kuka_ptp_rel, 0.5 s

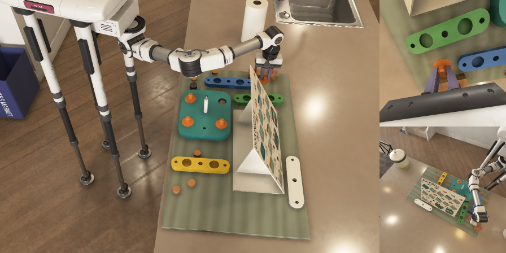R joints 28 102 -87 71 -80 97 -60, 849 90 95, 0 0 -100, -97 -25 0, 19. Torso joints 633. Base. Camera 929 -1231 1226, -21 62 -76, 95 33 1

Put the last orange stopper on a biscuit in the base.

PTP_REL {A1 17.26, A2 1.44, A3 5.46, A4 26.69, A5 4.38, A6 -0.43, A7 10.36}
GRIP(13.9)
